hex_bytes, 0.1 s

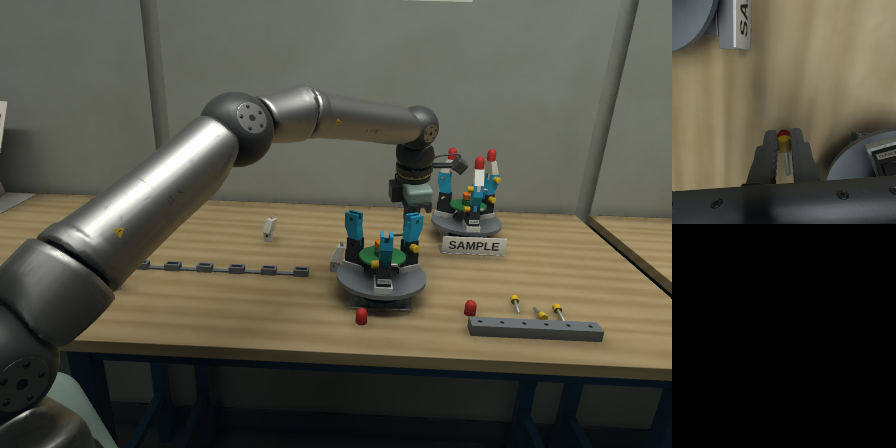R 162 381 943, 5 98 21, 13 20 -97, 13. Base. Camera 465, 1 37 93, 100 -3 0

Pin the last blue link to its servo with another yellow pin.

7488177997A7799653FEE800800800
